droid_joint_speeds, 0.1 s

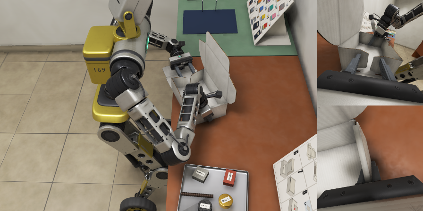R joints 42 32 -77 120 -150 85 -122, 355 -51 19, 32 14 -94, 39 -92 0, 9. L joints -41 38 5 112 127 -56 72, 257 179 58, 39 -91 -14, -92 -39 0, 55. Torso joints 387. Base. Camera 298 -1066 1221, -11 67 -74, 99 8 -7

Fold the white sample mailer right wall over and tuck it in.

[0.00, 0.00, 0.00, 0.00, 0.00, 0.00, 0.00, 0.94, 0.14, -0.02, -0.18, 0.06, -0.12, 0.16, 0.10, 0.40, 0.000, 0.000, 0.000, 0.00]
